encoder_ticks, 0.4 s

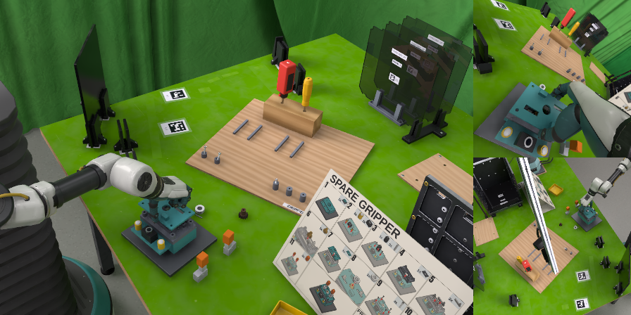R joints -27 57 110 44 -38 12, 355 -424 124, -1 2 -100, 99 15 0, 73, tips 15 4 125, 23 92 126, 6 92 125, -10 42 56, -22 42 51. Torso joints 454. Base. Camera -92 -1220 1088, 48 58 -66, 78 -62 3
1741,2693,3297,2546,1611,2189,73,15,4,125,23,92,126,6,92,125,-10,42,56,-22,42,51,454,0,0,2048

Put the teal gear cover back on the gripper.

1753,2679,3276,2573,1617,2154,59,18,47,117,22,70,125,6,69,122,-11,42,57,-21,41,52,454,0,0,2048
